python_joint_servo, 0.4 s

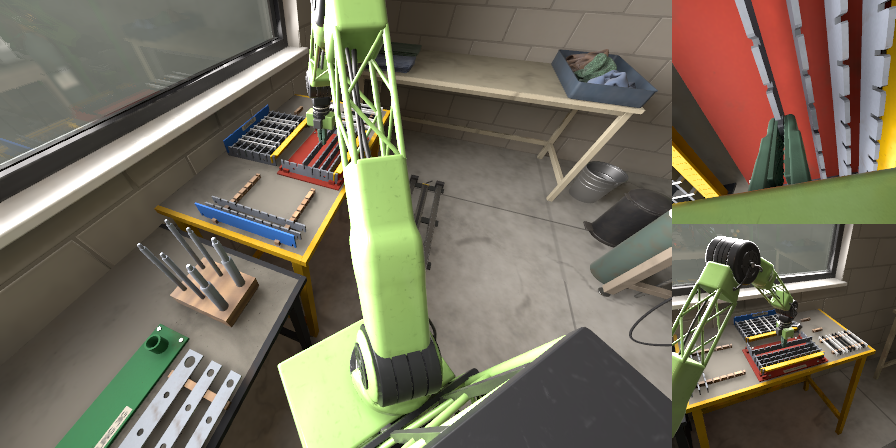R joints 15 41 94 0 45 34, 878 -222 48, 0 0 -100, -76 -65 0, 5. Torso joints 559. Base. Camera 9 159 627, 58 -30 -76, -46 -89 0
arm.servo_j([0.265, 0.715, 1.635, -0.002, 0.793, 0.595])
arm.gripper.move(0.005)
torso.move(0.559)
base.move(0.000, 0.000, 0.000)

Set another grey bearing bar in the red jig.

arm.servo_j([0.264, 0.730, 1.646, -0.004, 0.765, 0.596])
arm.gripper.move(0.000)
